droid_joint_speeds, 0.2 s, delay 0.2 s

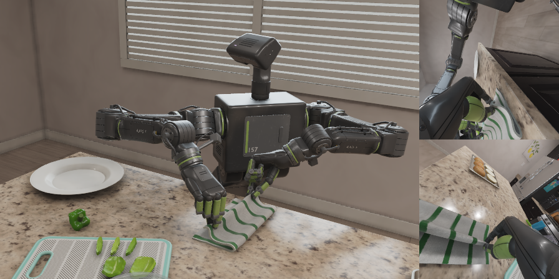R joints 119 69 -106 103 93 -57 11, 518 -309 43, 8 2 -100, 91 40 8, 0, tips 15 42 125, 16 57 126, 7 45 63, -10 43 56, -22 42 51. L joints 93 16 -82 97 118 -46 -81, 396 -163 43, 37 -56 -75, 78 62 -8, 0, tips 12 -38 125, 16 -53 126, 7 -45 63, -10 -43 55, -22 -42 50. Torso joints 282. Camera 1371 -562 571, -90 26 -34, 26 96 3

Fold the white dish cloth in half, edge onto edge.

[0.00, 0.02, 0.00, 0.01, 0.00, 0.00, -0.01, 1.00, 0.000, 0.000, 0.000, 0.000, 0.000, 0.000, 0.000, 0.000, 0.000, 0.000, 0.000, 0.000, 0.000, 0.000, 0.000, 0.01, 0.00, 0.00, 0.02, 0.00, 0.00, 0.02, 1.00, 0.000, 0.000, 0.000, 0.000, 0.000, 0.000, 0.000, 0.000, 0.000, 0.000, 0.000, 0.000, 0.000, 0.000, 0.000, 0.000]
